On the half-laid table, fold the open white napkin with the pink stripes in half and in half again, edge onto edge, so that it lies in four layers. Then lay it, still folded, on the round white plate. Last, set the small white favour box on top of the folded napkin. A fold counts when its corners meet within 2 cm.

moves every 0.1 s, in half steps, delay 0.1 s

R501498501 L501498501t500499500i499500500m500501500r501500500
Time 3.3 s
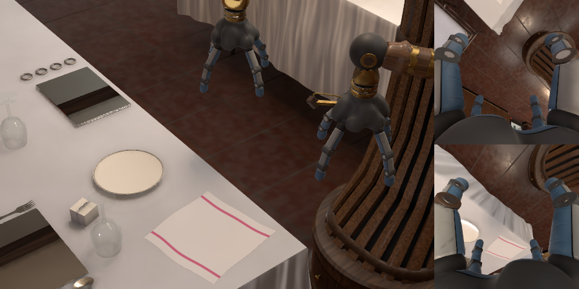C538 R511771687500600500560500420195t500390679i609500679m500609679r391500679e562713777 L579763583500600500440500580195t500610679i610500679m500390679r390500679e682698573

Rt500506500i494500500m500494500r506500500 L497496500499504499500t500494500i494500500m500506500r506500500
Rt500512500i489500500m500489500r511500500 L487494499497510500500t500488500i488500500m500512500r512500500
Rt500511500i489500500m500489500r511500500 L474488499494520500500t500489500i488500500m500512500r512500500
Rt500508500i489500500m500489500r511500500 L466484499493528499500t500492500i489500500m500511500r511500500
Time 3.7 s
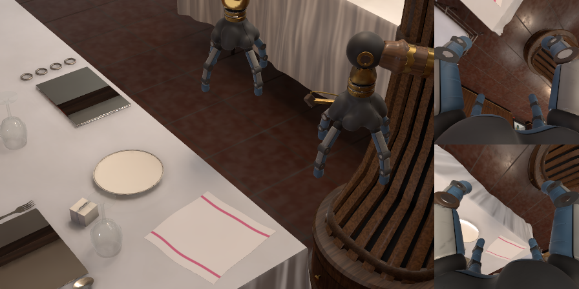C538 R511771687500600500560500420182t500400679i601500679m500601679r399500679e562713777 L577762582500600499445501584181t500600679i600500679m500400679r400500679e681697572

R501500501t500506500i489500500m500489500r511500500 L457480500490532499500t500495500i489500500m500511500r511500500
Rt500505500i489500500m500489500r511500500 L452478497489534501500t500495500i489500500m500511500r511500500e443464468
Rt500506500i489500500m500489500r511500500 L452478497490536499500t500494500i489500500m500511500r511500500e441460467
Rt500507500i489500500m500489500r511500500 L452478497490538499500t500492500i489500500m500511500r511500500e442460472
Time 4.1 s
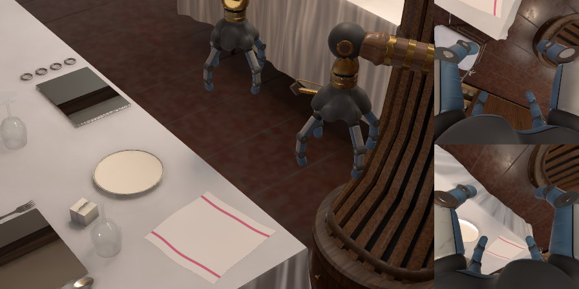C538 R511771687500600500560500420160t500408679i587500679m500587679r413500679e562713777 L566758581500600491468509594159t500592679i587500679m500413679r413500679e670691565

Rt500508500i489500500m500489500r511500500 L450478499489538501500t500492500i489500500m500511500r511500500e445462478
Rt500508500i489500500m500489500r511500500 L452476497489538501500t500492500i489500500m500511500r512500500e446462479
Rt500508500i489500500m500489500r511500500 L452476497490538499500t500491500i488500500m500512500r512500500e447462482
Rt500509500i489500500m500489500r511500500 L450476496492538500500t500491500i488500500m500512500r512500500e450460485
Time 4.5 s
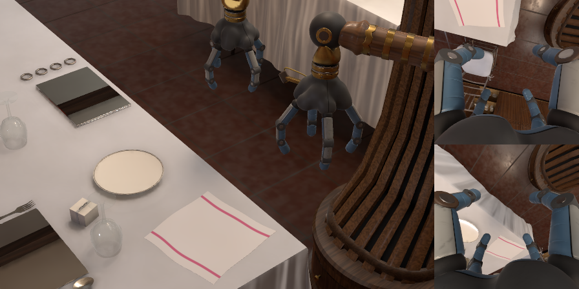C538 R511771687500600500560500420137t500418679i574500679m500574679r426500679e562713777 L555753580498599483497517599136t500582679i574500679m500426679r427500679e657682560

Rt500509500i488500500m500488500r512500500 L450478496490538502500t500491500i488500500m500512500r512500500e451460486
Rt500509500i488500500m500488500r512500500 L452478497489538501500t500491500i488500500m500512500r512500500
Rt500510500i488500500m500488500r512500500 L452476497490538499500t500489500i488500500m500512500r512500500
Rt500511500i487500500m500487500r513500500 L452476497490538499500t500488500i488500500m500512500r512500500
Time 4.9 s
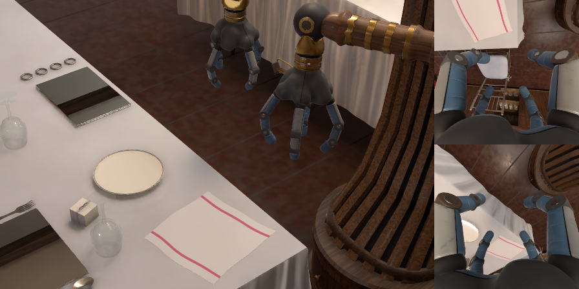C538 R511771687500600500560500420112t500429679i560500679m500560679r440500679e562713777 L543748579493597477527524593110t500570679i559500679m500441679r441500679e646673556

Rt500512500i487500500m500487500r513500500 L453478496489536501500t500488500i487500500m500513500r513500500
Rt500512500i487500500m500487500r513500500 L453478496489536501500t500488500i489500500m500511500r511500500e460460494
Rt500513500i494500500m500494500r506500500 L453476496489538501500t500487500i494500500m500506500r506500500e460458494
Rt500513499i495500499m500495499r505500499 L452476497492538500500t500487500i496500500m500504500r504500500e464462498
